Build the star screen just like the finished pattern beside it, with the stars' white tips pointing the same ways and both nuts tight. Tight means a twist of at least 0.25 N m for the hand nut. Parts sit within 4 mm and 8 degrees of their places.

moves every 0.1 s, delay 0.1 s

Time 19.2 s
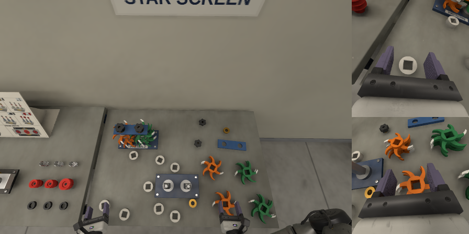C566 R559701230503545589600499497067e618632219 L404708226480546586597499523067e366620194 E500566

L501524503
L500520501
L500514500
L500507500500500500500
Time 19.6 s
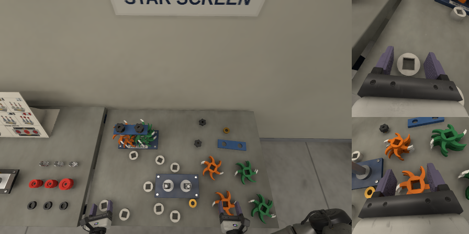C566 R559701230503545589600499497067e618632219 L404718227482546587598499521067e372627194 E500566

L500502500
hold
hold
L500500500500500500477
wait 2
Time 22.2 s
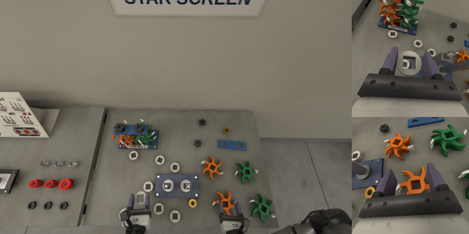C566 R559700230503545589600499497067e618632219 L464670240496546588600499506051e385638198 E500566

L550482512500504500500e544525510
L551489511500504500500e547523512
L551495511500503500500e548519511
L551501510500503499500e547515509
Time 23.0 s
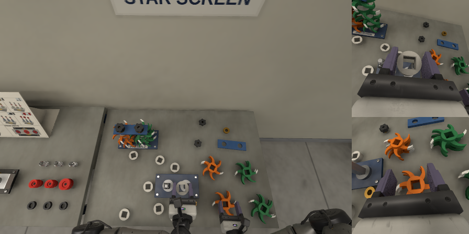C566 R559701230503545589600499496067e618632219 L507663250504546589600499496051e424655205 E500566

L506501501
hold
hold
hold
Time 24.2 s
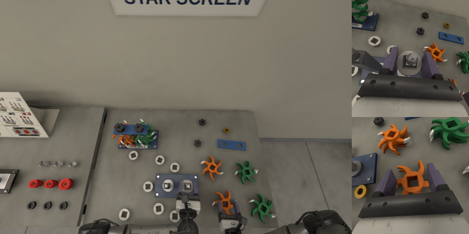C566 R560710230504546589600499496067e615635218 L511683251506545589600498494051e428656206 E500566

R500509500 L499546500e507501504
R499507500 L499545500e510501503
L499540499
L499535499
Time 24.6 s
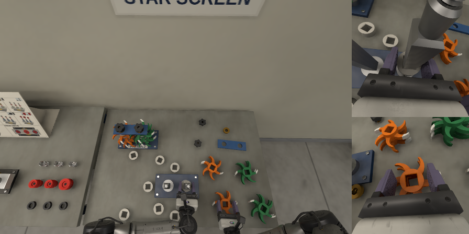C566 R560713230504546589600499496067e613637217 L511703251506545589600498494051e431656207 E500566

L499526500
L499516500
L499508499
hold
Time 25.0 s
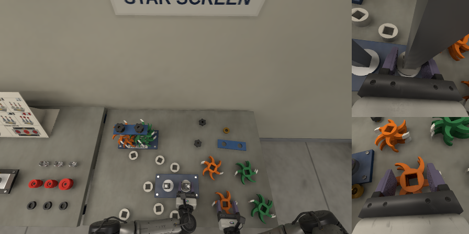C566 R560713230504546589600499496067e613637217 L511713251506546589600498494051e435656207 E500566

hold
hold
L500500499
hold
hold
hold
L500500500
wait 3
R500500500500500500477 L500500500500500500516
hold
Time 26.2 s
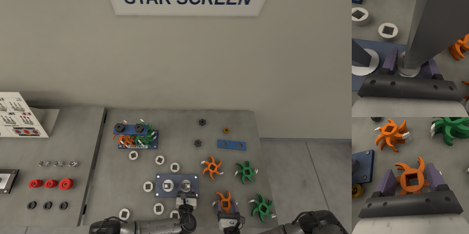C566 R560713230504546589600499496067e613637217 L512713251506546589600499494051e436656207 E500566

hold
hold
hold
hold
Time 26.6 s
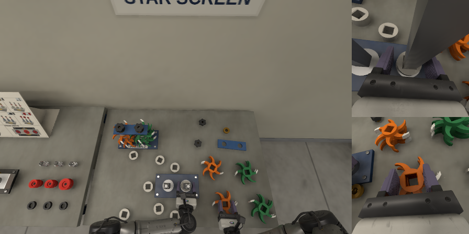C566 R560713230504546589600499496051e613637217 L511713251506546589600499494067e436656207 E500566

R500497500 L500499497
R500486500500500500492 L499495489
R496473500501499500500 L497491479
R483463499504494503500 L491487469
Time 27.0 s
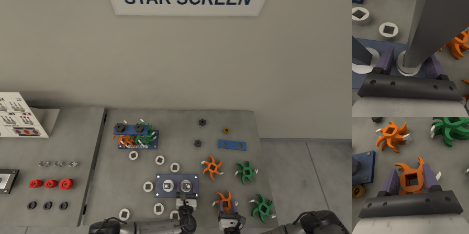C566 R560710230504546589600499496051e614636217 L511712249506546589600499494067e435656206 E500566

R470458499507490506500e508494496 L482486466500498500500
R463456499509489506500 L467491473500496500500
R462457497510490505500 L457497482500495500500
R459458497510491504500e493506495 L452500489500495500500
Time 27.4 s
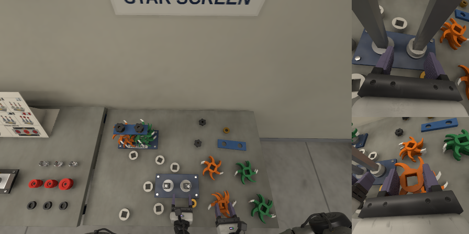C566 R549693229491539592600505508051e618633217 L503707236503546589600498497067e426655198 E500566

R457460497509492503500e490509491 L452501489500495500500
R457462497508494501500 L452501488500495500500
R457463500508497500500 L453501489500495500500e467489495
R455466504506499499500 L452500489501494501500e469488496
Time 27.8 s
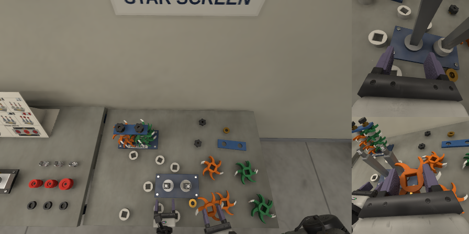C566 R531675228479526594598507520051e613637214 L482707230497547588600498505067e410651193 E500566

R454471508504501497500 L452500488501494501500
R454478512500504496500 L453501487500495500500
R455485518496506496500e456522488 L453501488500495500500
R456492526493508496500e452520489 L453500488500494500500
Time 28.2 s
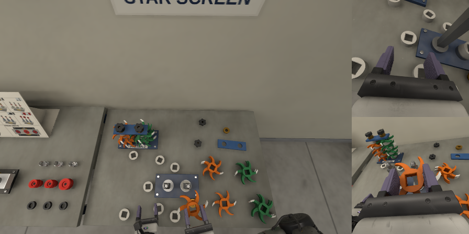C566 R511662231482522596598502518051e598647214 L461707225489546588599498513067e396645191 E500566

R459498530490510497500e450517488 L454501487500495500500
R463503532488510498500e452513488 L456501488500495500500
R470506530488509500500 L461500489500495500500
R479507523490507501500 L472500492
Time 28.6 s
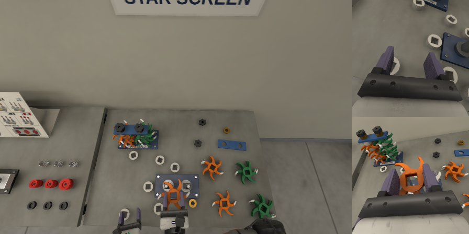C566 R493661244497536593600499504051e576654208 L441707219483546587598498520067e385637188 E500566

R488505516493504500500 L483501496500498501500
R495502507497502500500 L493501498
hold
hold
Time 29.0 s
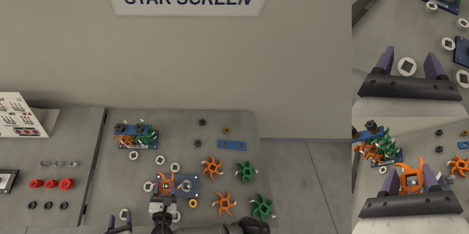C566 R486663251504546589600499497051e566656209 L432708217479546586597499524067e381634187 E500566

hold
R501511500 L500503501
R501522500 L500507501
R501525499 L500511501
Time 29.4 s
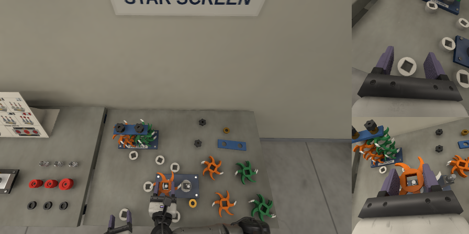C566 R486665251504545589600499496051e566656209 L432708217479546586597499524067e381634187 E500566

R500525499 L500513501
R500528500 L499514500500501500500
R500533500 L500514500
R500539499 L500512500
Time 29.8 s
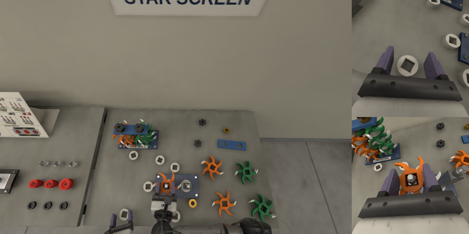C566 R486676251504545589600499496051e567656208 L432714218480546587597499523067e384636187 E500566

R500543499 L500510500
R499545499499500500500e492501503 L499508499
R500544500 L500505499
R500540500 L500502500
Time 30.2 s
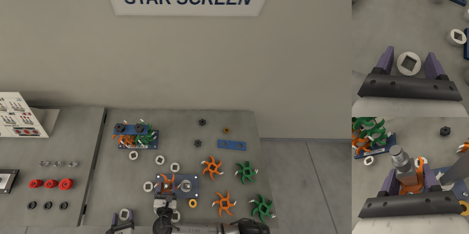C566 R486698251504545589600499496051e564656208 L432719217480546587597499523067e387638187 E500566

R500534499
R500524499
R500516499
R500508499
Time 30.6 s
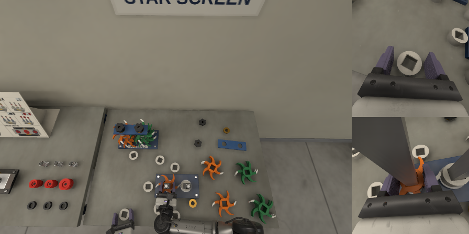C566 R487710251504545589600499496051e561656208 L432719217480546587597499523067e387638187 E500566

hold
hold
R500500500500500500500
hold
hold
L500500500
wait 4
R500500500500500500516 L500500500500500500477
hold
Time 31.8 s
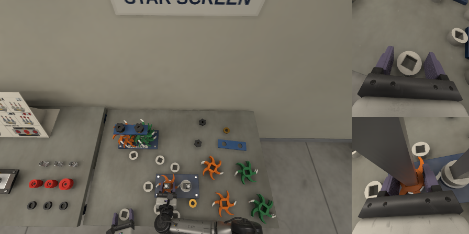C566 R487712251504545589600500496051e560656208 L432719217480546587597499523067e387638187 E500566

hold
hold
hold
hold
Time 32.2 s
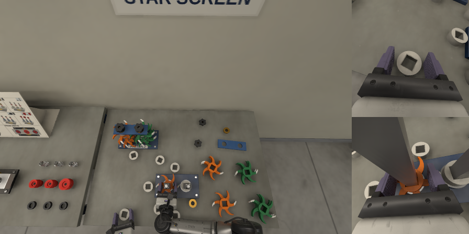C566 R487712251504545589600500496067e560656208 L432719217480546587597499523060e387638188 E500566

hold
hold
R500499497 L500498500500500500492
R499494488 L501491500
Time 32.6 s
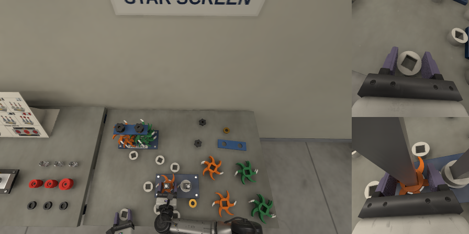C566 R487712251504545589600500496067e560656208 L432719217480546587597499523051e387638188 E500566

R501489477 L502481501
R511486469 L508472505500499500500
R525486471500501500500 L516467510
R541491482 L523467514500498500500
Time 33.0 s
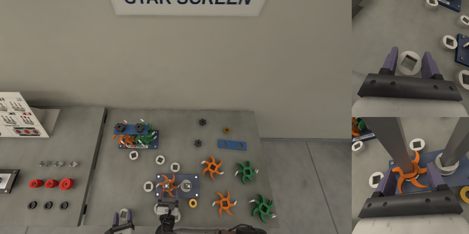C566 R490707240504546589600500496067e564656203 L435709219479547586597499524051e384636187 E500566

R551495493500501500500 L526468516501498500500
R555498498e548489501 L527470517501498500500
R555499498501502499500e546487502 L527471517501498500500
R554499499e544484501 L527471516501498500500
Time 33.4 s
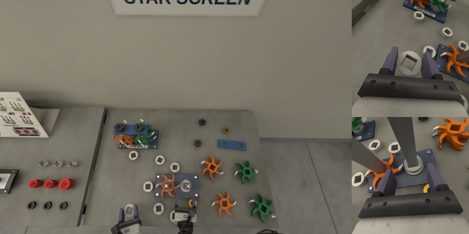C566 R512705237505546589600500495067e583652200 L446695226477546585596499527051e384636188 E500566

R553499501500502500500e543482501 L526471516500498500500
R554498505e542479503 L527470516500498500500e515511507
R554498508e540477505 L527470517501498500500
R553498512501502500500e537476507 L528470517501498500500e522512496
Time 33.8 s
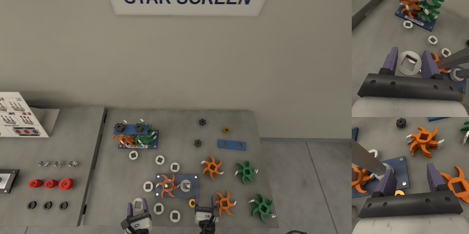C566 R536704238507546589600499492067e602644201 L457682233474546585595499530051e389640190 E500566

R552499515 L527470516500498500500e526512486
R550498519500502500500 L526470515500498500500e529511481
R548498523 L526471517501498500500e531512489
R546498527500501499500 L527472517501498500500e536512491
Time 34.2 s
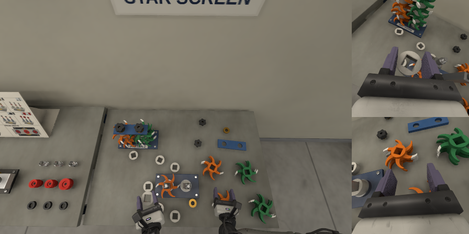C566 R558703246509545589599500490067e618633205 L469669240471547584594499533051e401646186 E500566

R546498529500501499500 L528477518501498500500e540512492
R545498529500502500500 L528490517500498500500
R544498529 L527501515500499500500
R542499528500501500500 L520505512500499500500
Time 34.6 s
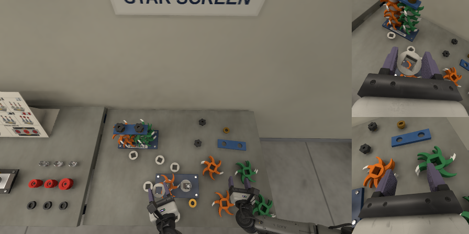C566 R578702258511545588599499488067e628623210 L482662248468546583593499536051e418651184 E500566

R538499525500501500500 L512506508
R528499519500501500500 L505504503
R518499512 L501501501
R509500505
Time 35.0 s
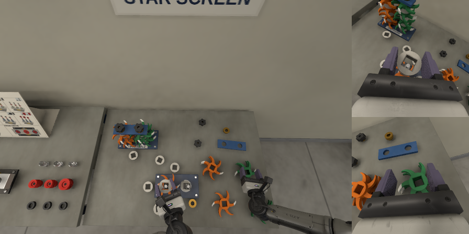C566 R593702268512545588599499487067e634615213 L486664251468546583593499537051e425653186 E500566

hold
hold
hold
hold
R500503500 L500510500
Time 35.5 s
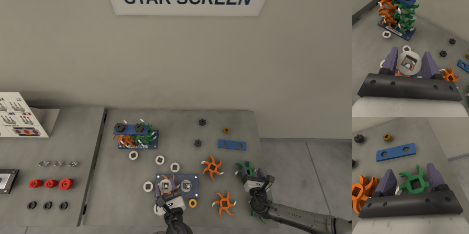C566 R595702269512545588599499487067e635614213 L486663251468546583593499537051e425653186 E500566

R501507499 L500520500
R501510499500501500500 L500523500
R502512498 L501524500
R502514499 L500525500
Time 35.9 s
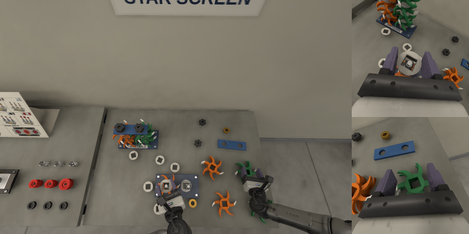C566 R595705269513545588599499486067e633616213 L486672251468546583593499537051e424653186 E500566

R501514499 L500527499
R500513499 L499533500
R500511499 L499540500500500500500
R500508500 L499542500e504502508
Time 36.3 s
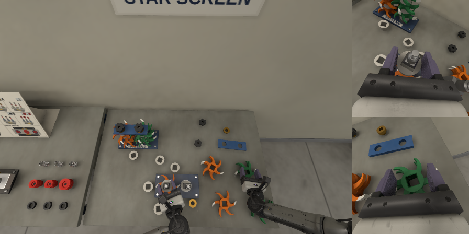C566 R595711268513545588599499486067e630620213 L486685251468546583593499537051e425653187 E500566

R500505500 L499542500
L499536501
R500501500 L500530500
L500522500
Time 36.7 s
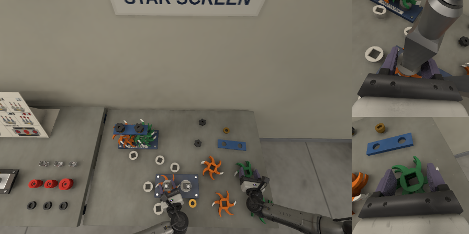C566 R595713268513545588599499486067e629622213 L486703251468546583593499537051e428654190 E500566

L500515500
L500507500
hold
hold
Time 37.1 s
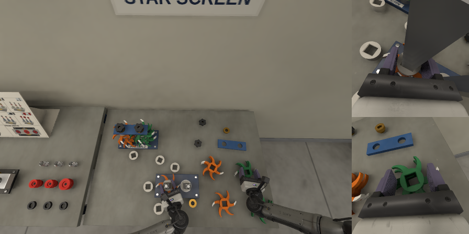C566 R595713269513545588599499486067e629622213 L486708251468546583593499537051e430655191 E500566

L500500500
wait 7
R500501500500500500477 L500500500500500500516
hold
hold
hold
hold
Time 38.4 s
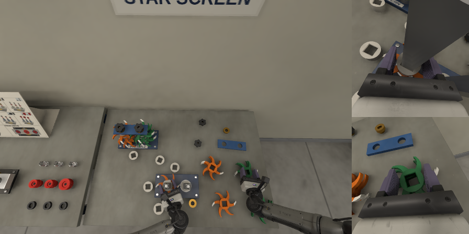C566 R595713269513545588599499486052e629622213 L486708251468546583593499537061e430655191 E500566

hold
R499498499 L500499498
R498487499499500500492 L502497493
R494474499 L504495487
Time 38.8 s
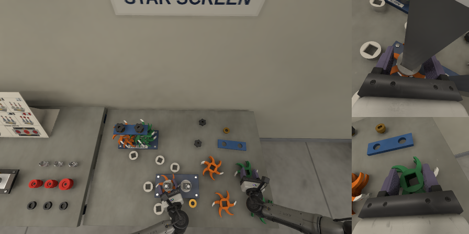C566 R595712268513545588599499486051e629622213 L486708251468546583593499537067e430655191 E500566

R481466496 L508491480
R467464493501501500500 L508488475500502500500
R459465491 L502491473500505500500
R456466492501501500500 L494497475500509500500
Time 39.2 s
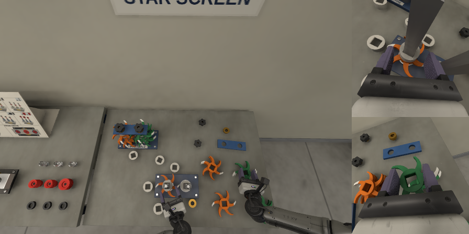C566 R585697266514546588599499485051e633616212 L489703241470546583594499535067e430654186 E500566

R456467493 L490501480500511500500
R457467492500502500500e490513502 L487504484500512500500
R458467492 L486506486500512500500
R457467492501501500500 L486506486500512500500
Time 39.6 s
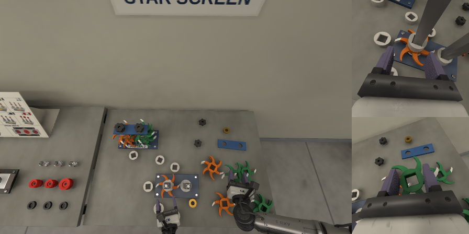C566 R566682262516546587598499483051e631620211 L485704233484546587598499518067e420651182 E500566

R456467491501501500500 L487506486500512500500
R456468491 L487506487500512500500
R455471491501501500500 L488505489500510500500
R453475491e460533501 L491504491500508500500
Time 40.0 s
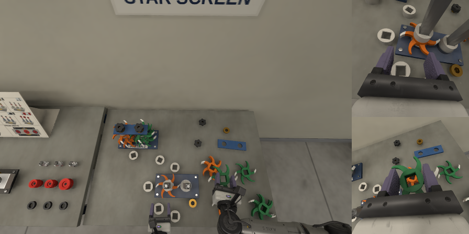C566 R547668258517545587598499481051e622630210 L479707227500546589600499501067e408648183 E500566

R449483490500501501500e452536492 L493503492500506500500
R448490490500502501500e444535473 L495502496500504500500
R450498489e444529470
R454502490500501500500e449520474
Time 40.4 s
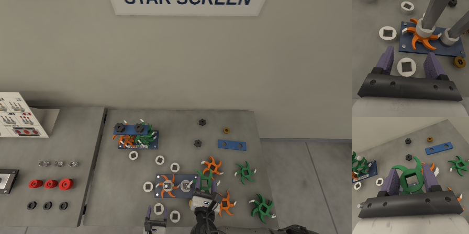C566 R524661253519546587598499479051e601645205 L476708224507546588600499493067e403646183 E500566

R466503494e461513478
R478503495e475507486
R490502497e489503495
R497500500
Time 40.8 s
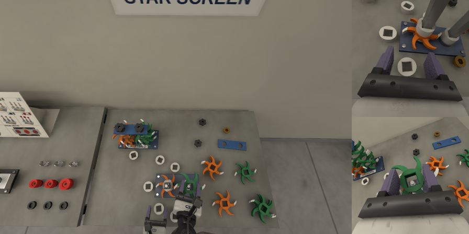C566 R511663250520545587598499478051e583652195 L476708224507546588600499493067e403646184 E500566

L500500500
hold
R501502500
R501511501 L500503500500499500500
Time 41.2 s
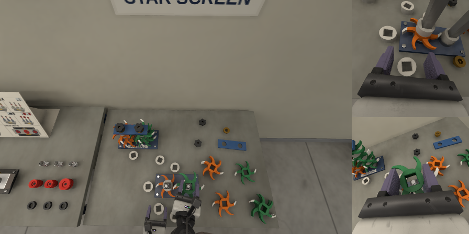C566 R511663251520545587598499478051e582652195 L476708224507546588600499493067e403646183 E500566

R501519501 L500507500500497500500
R501523500 L500510500500496500500
R500524500500500500500 L500512500500496500500
R500525500 L499514501500497500500
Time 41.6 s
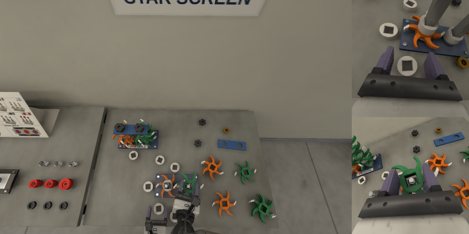C566 R511671251520545587598499478051e583652195 L476711224503546589600499497067e405647183 E500566

R499528500 L499514501
R500534499 L500513500
R500540500 L500511499
R499542500e493502506 L500508500
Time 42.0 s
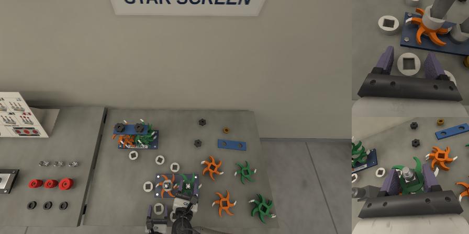C566 R511685251520545587598499478051e582652195 L476717224502546589600499499067e409648183 E500566

R499541500 L500505500
R500536500
R500529500
R500520500
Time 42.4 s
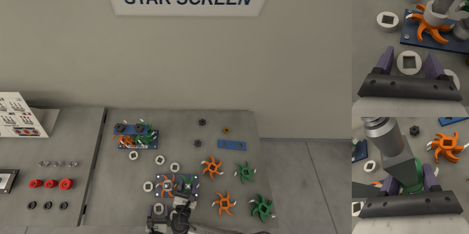C566 R511702251520545587598499478051e579653197 L476719224502546589600499499067e410649184 E500566

R500513500
R500506500
R500502500
hold
